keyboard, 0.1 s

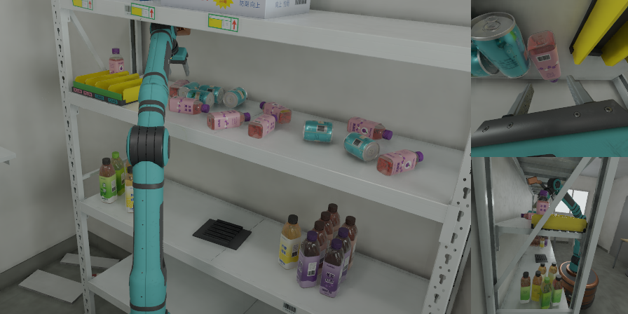R -212 436 1842, 17 80 57, -97 5 23, 66. Base. Camera 1043, 2 40 92, 100 -5 0

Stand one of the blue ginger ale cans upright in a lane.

> z5
